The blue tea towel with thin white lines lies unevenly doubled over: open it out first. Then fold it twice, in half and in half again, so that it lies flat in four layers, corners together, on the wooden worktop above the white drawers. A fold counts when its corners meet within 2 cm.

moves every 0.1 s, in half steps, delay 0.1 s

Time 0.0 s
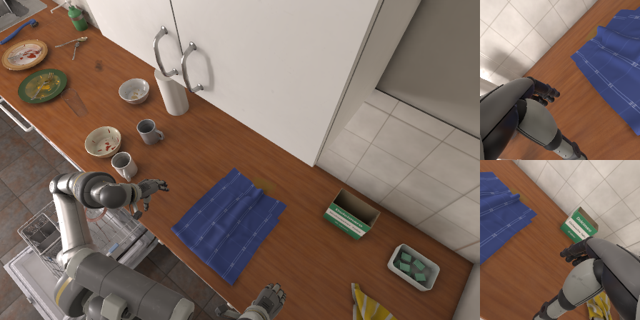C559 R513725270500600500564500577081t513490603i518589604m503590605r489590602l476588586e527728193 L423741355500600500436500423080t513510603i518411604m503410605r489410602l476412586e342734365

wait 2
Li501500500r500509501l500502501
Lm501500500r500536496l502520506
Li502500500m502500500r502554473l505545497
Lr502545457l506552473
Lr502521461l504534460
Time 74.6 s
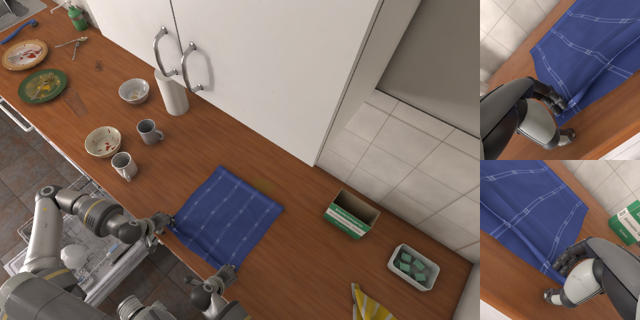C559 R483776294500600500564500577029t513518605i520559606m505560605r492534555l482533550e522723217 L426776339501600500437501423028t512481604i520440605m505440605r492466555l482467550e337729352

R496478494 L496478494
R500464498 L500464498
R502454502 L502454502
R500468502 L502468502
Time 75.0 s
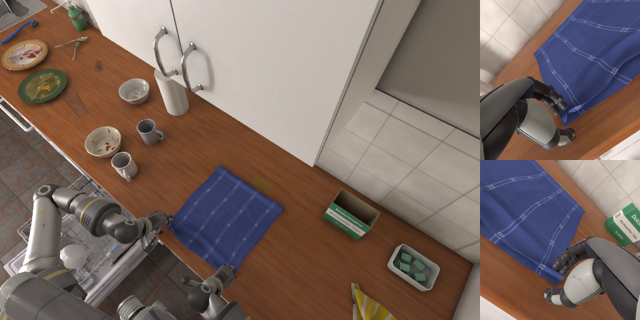C559 R482769294500600500564500577029t513518605i520559606m505560605r492534555l482533550e522720217 L426769338501600500437501423028t512481604i520440605m505440605r492466555l482467550e337727352

L500488500
R500500502
hold
L500500500
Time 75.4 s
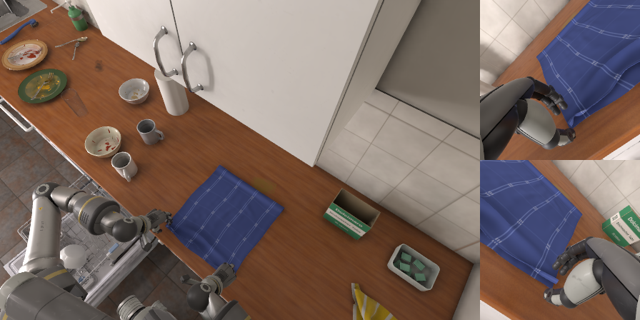C559 R482767294500600500564500577029t513518605i520559606m505560605r492534555l482533550e522718217 L426767338501600500437501423028t512481604i520440605m505440605r492466555l482467550e337725352

R500500500500498498500
R504500502 L500502504500506502500
R508500503500496500500 L501502510500514502500
R512502505500494500500 L501502514500524500500
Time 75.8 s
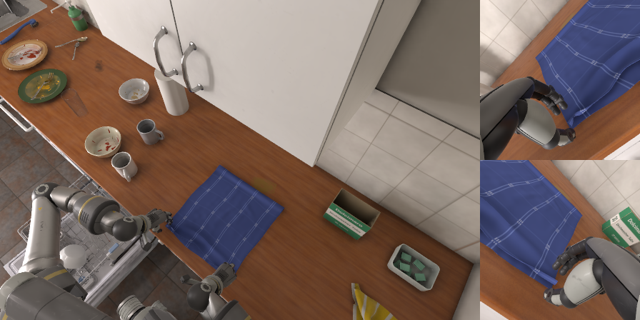C559 R483767294500600500563500578029t513518605i520559606m505560605r492534555l482533550e522718217 L426767338500600501434500425028t512481604i520440605m505440605r492466555l482467550e337725352

R514504505500492500500 L501504516498530500500
R512508505500490500500e501496484 L499506518498532500500
R512510503500490500500 L501508516500534500500
R510510503500492500500 L501512512500534500500
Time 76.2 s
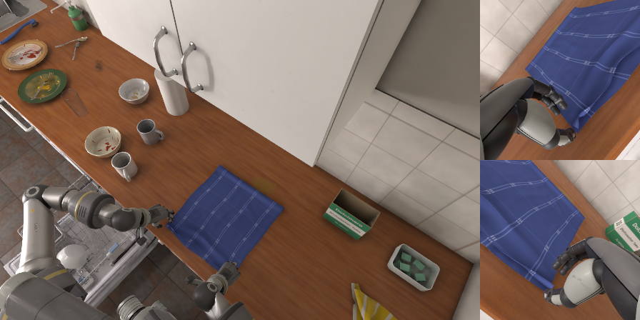C559 R485768295500600500557500582029t513518605i520559606m505560605r492534555l482533550e522718214 L426768342500600500419500442028t512481604i520440605m505440605r492466555l482467550e330724350

R508512503500492500500 L499514512500532500500
R506514502500492500500 L499514510500532500500
R504514500500494500500 L499514508500530500500
R502516500500494500500 L498516506498528500500
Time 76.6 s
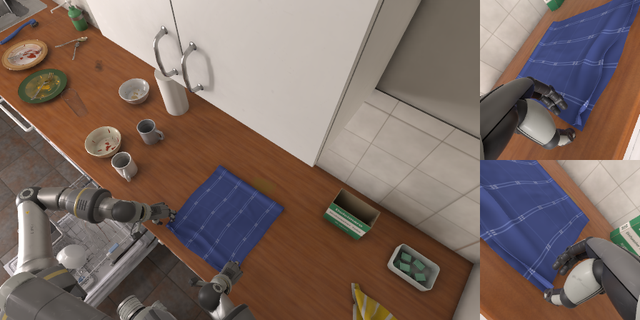C559 R487771296501600500552500585029t513518605i520559606m505560605r492534555l482533550e522719212 L426771344499600500407499464028t512481604i520440605m505440605r492466555l482467550e326724348

R500518500500494500500 L498518504498524500500
R500518500 L500518504500518498500
R500516500500498500500 L500516504500514498500
R500512500 L498512502500510500500
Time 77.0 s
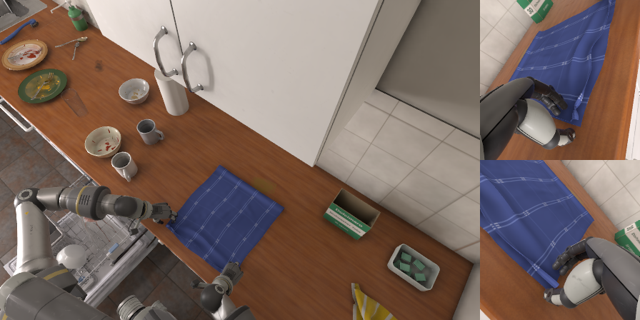C559 R487775296500600500550500587029t513518605i520559606m505560605r492534555l482533550e522721211 L426775345500600500402500480028t512481604i520440605m505440605r492466555l482467550e325724347

R500508500500498500500 L498508500500508500500
hold
hold
hold
R496500494 L496500494
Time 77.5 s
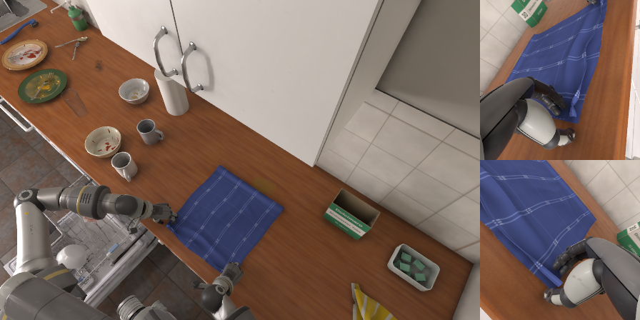C559 R487776296501600500549500587029t513518605i520559606m505560605r492534555l482533550e522722210 L426776346500600500401500485028t512481604i520440605m505440605r492466555l482467550e324725347

R491500489 L491500489
R489500487 L489500487
R491500489 L489500487
R491500489 L489500487
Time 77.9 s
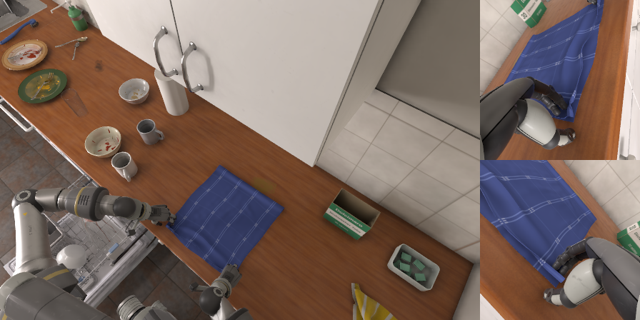C559 R486776294501600500549500587029t513518605i520559606m505560605r492534555l482533550e522722210 L424776344500600500401500485028t512481604i520440605m505440605r492466555l482467550e323725346

R491500487 L489500487
R489500487 L489500485
R489502487502500502500 L489500485
R489502489 L489500487500500502500
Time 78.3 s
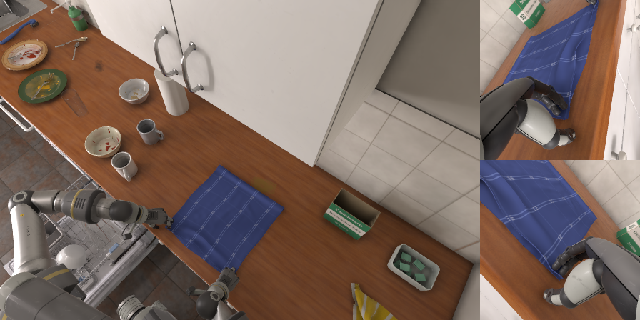C559 R484776291501600500549500587029t513518605i520559606m505560605r492534555l482533550e522722208 L422776340500600500401500485028t512481604i520440605m505440605r492466555l482467550e320724344

R491500489500502500500 L489500489
L493500492
R498500498
hold
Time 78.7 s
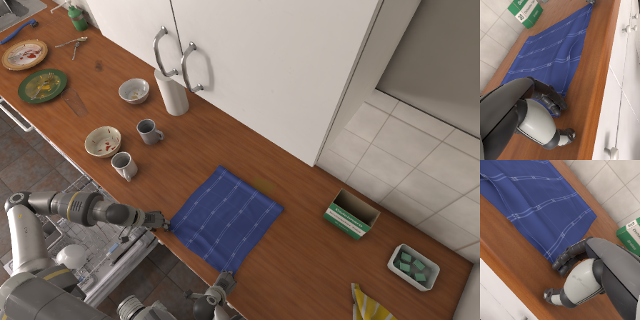C559 R482776289500600500549500587029t513518605i520559606m505560605r492534555l482533550e522723207 L420776338499600500401499485028t512481604i520440605m505440605r492466555l482467550e319724344

hold
R500482502500498500500 L502484504502502498500
R498464506500494500500 L505466510502506498500e500482502
R493450517500486500500e501466512 L514450525500512500500
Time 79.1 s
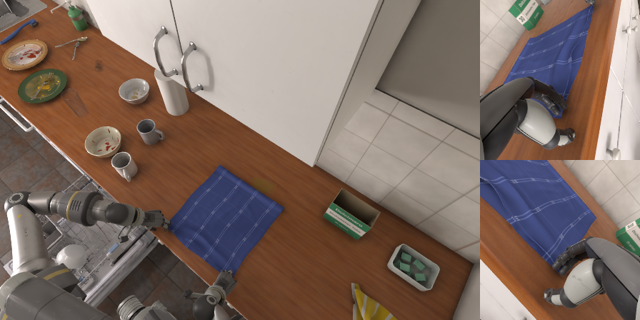C559 R482773289500600500548500587029t513518605i520559606m505560605r492534555l482533550e522722207 L420774338500600500401500486028t512481604i520440605m505440605r492466555l482467550e319724343

R484444531498478500500 L527442542500516500500
R471448546500472500500 L540450557500520500500
R460460555500468500500 L549460569500524500500
R454472562500466500500 L554470574500524500500
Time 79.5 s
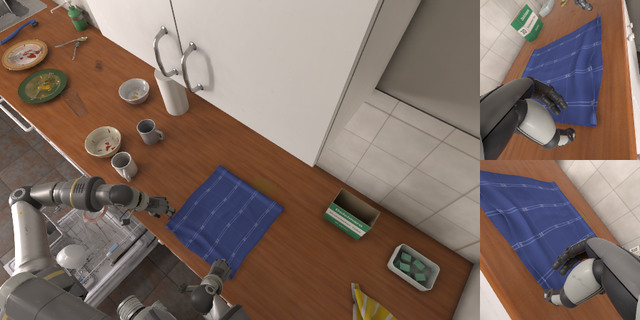C559 R477762297500600500532500595029t513518605i520559606m505560605r492534555l482533550e522715213 L427763349500600501400500499028t512481604i520440605m505440605r492466555l482467550e324720347

R451478564500466500500 L556478574500522500500
R448484560500468500500 L555484570500522500500
R446492558500468500500e485490567 L553490568500522498500e572500521
R446498558500466502500e481492568 L553496564502522498500
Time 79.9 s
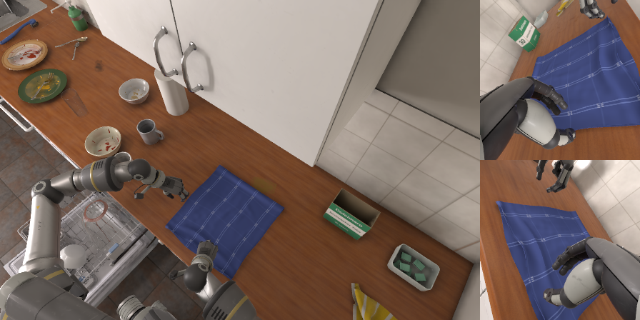C559 R465758310500600500507500600029t513518605i520559606m505560605r492534555l482533550e520712228 L439758365500600500401500517028t512481604i520440605m505440605r492466555l482467550e339721353

R444500558500466502500 L553500562502520500500
R442504558502466500500 L553502560500520500500
R442506558502466500500 L552504556500520500500
R444510554500470500500 L548506551502518500500
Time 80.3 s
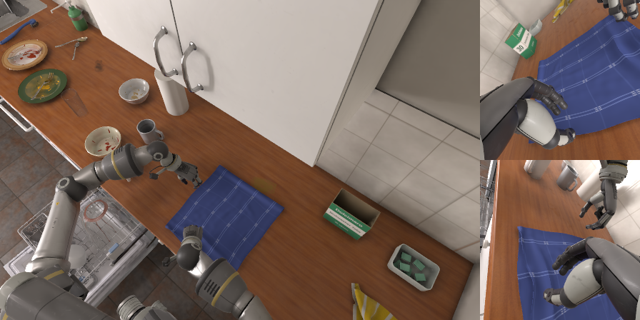C559 R453758324500600500480500598029t513518605i520559606m505560605r492534555l482533550e515712244 L451758379500600499406501533028t512481604i520440605m505440605r492466555l482467550e357722356

R449512546500474500500 L541506543502514500500
R460512535500480502500 L532506532502510500500
R474508522502486502500 L522506520502506500500
R487504511 L509502509
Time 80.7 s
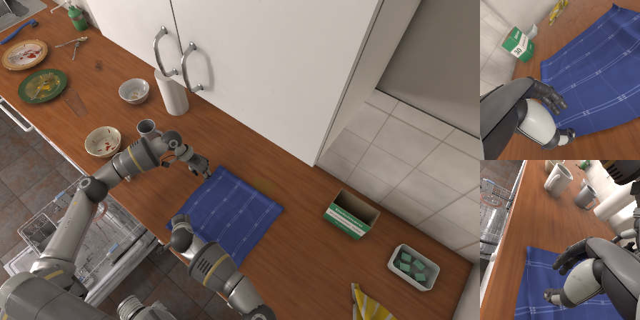C559 R443760332500600499464501593029t513518605i520559606m505560605r492534555l482533550e509714256 L459759386500600500409500542028t512481604i520440605m505440605r492466555l482467550e374722356

R496500502500498500500 L502500504
R500500500
hold
L500500500
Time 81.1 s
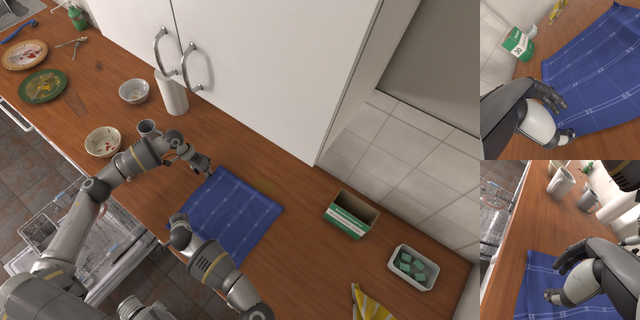C559 R442761334500600500461500592029t513518605i520559606m505560605r492534555l482533550e508714258 L460759388500600500410500543028t512481604i520440605m505440605r492466555l482467550e377722355

R500498498 L498496500
R500496498e506498506 Le493498509
Re511504511 L500496498e489506517
R502500502e515514515 Le487516521
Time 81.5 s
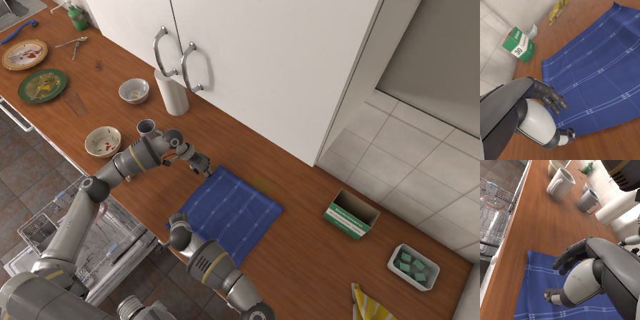C559 R441761333500600500461500592029t513518605i520559606m505560605r492534555l482533550e508714258 L460759388500600501410500543028t512481604i520440605m505440605r492466555l482467550e376722356

R502496502e517518519 Le486520525
R498494498502500498500e520520521 Le486524527
Re520524525 L500494500e488526527
Re520526527 Le490528529
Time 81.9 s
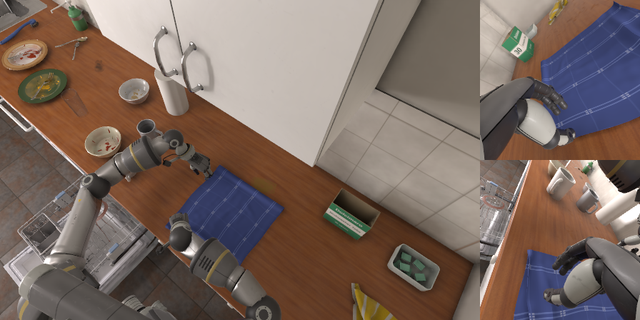C559 R442761333500600500461500592029t513518605i520559606m505560605r492534555l482533550e512718262 L460759388500600501409500543028t512481604i520440605m505440605r492466555l482467550e373727361

Re520526529 L500498500500502500500e492532529
R500498500e518524529 Le494532527
R500498500e516524527 Le496530524
Re514524525 L498498500e498530522
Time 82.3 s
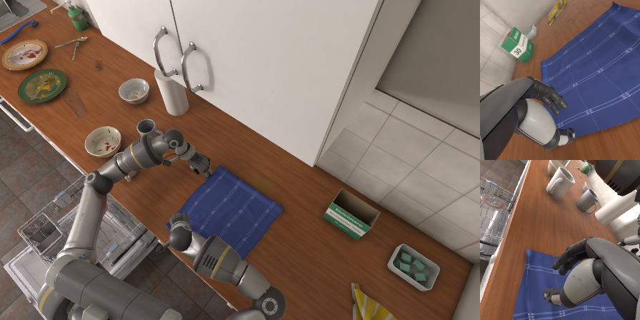C559 R442761334500600501461500592029t513518605i520559606m505560605r492534555l482533550e517724268 L460759388500600501410500543028t512481604i520440605m505440605r492466555l482467550e372734368

R500500500e512522523 L500502500e499528518
R500502500e509518519 Le501522516
R500502500e507514516 L500502500e503518512
R500502500e505512512 Le503514508
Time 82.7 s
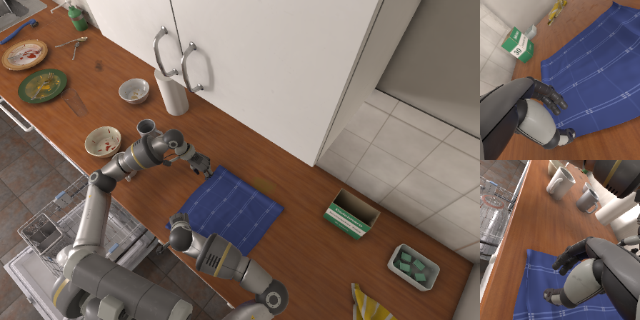C559 R442761334501600501461500592029t513518605i520559606m505560605r492534555l482533550e519729273 L460759388501600501410500543028t512481604i520440605m505440605r492466555l482467550e371740372

R500502500498500502500
hold
R500502500500500500500
hold
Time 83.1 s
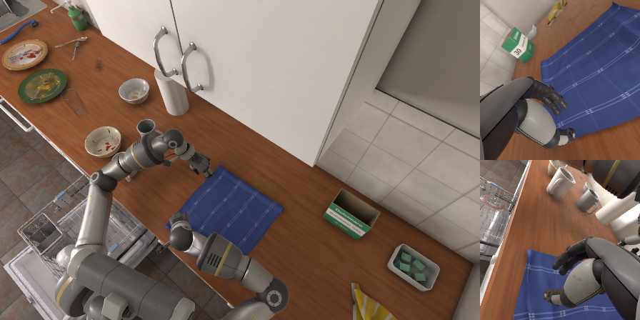C559 R442761333500600500461500592029t513518605i520559606m505560605r492534555l482533550e520731275 L460759388501600501410500543028t512481604i520440605m505440605r492466555l482467550e372741373

hold
hold
R496504504500496500500 L506504504500502500500
R491508509500492500500 L515508511500504500500
